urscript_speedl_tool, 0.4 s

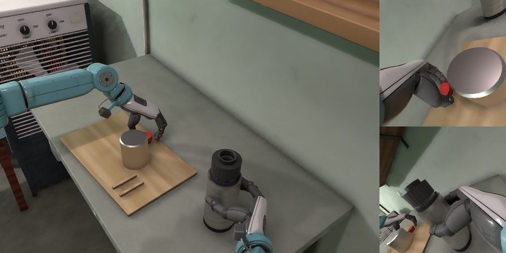R 95 568 508, -64 17 75, 76 0 65, 64, tips 15 8 124, 21 88 126, 4 88 125. L -100 640 776, 0 100 0, -97 0 -23, 44, tips 15 -18 125, 21 -76 126, 4 -77 126. Camera 673, 2 61 79, 100 -4 0

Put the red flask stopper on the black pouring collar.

speedl(in_tool([0.000, 0.000, 0.000, 0.00, 0.00, 0.00]), a=5) # right
rq_move(123) # right
set_thumb([0.000, 0.000, 0.000]) # right
set_index([0.000, 0.000, 0.000]) # right
set_middle([0.000, 0.000, 0.000]) # right
speedl(in_tool([-0.001, 0.000, 0.000, 0.00, 0.00, 0.02]), a=5) # left
rq_move(144) # left
set_thumb([0.002, -0.003, 0.000]) # left
set_index([0.000, 0.003, 0.000]) # left
set_middle([0.000, 0.002, 0.000]) # left
